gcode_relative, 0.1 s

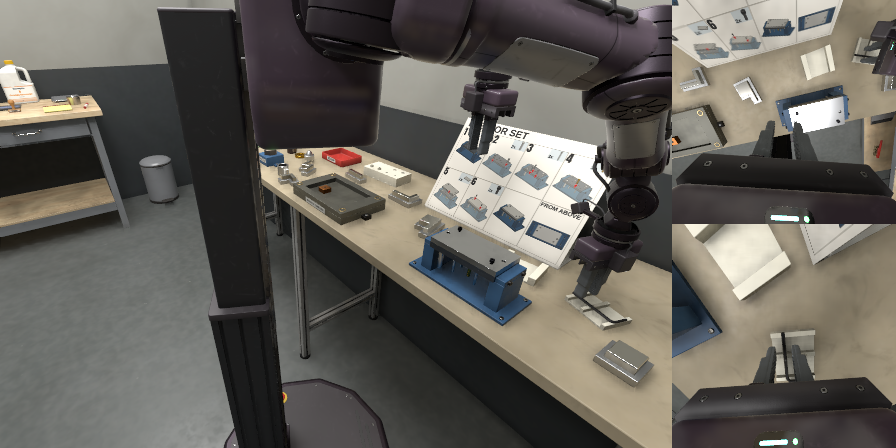R 590 -118 44, 0 1 -100, 99 12 0, 22. L 411 95 284, 0 0 -100, 15 -99 0, 26. Base. Camera -7 -592 510, 13 86 -49, 99 -15 1

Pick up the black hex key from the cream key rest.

T1 G91 G1 X0.4 Y0.0 Z-1.0
